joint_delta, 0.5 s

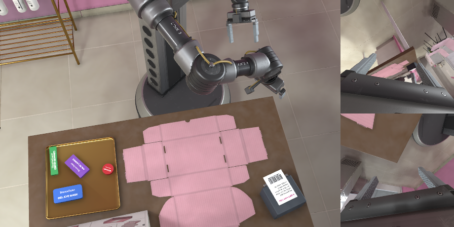R joints 80 16 -103 88 -57 -3 70, 518 -40 942, 0 30 -95, -100 0 0, 110. L joints -5 32 -75 136 53 -57 -58, 285 89 909, 57 -41 -71, 82 29 50, 110. Torso joints 867. Base. Camera 878 -878 2391, -34 30 -89, 71 70 -4

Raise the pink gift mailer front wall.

R500502501503500500500500 L499495502499502498494500 B514498349
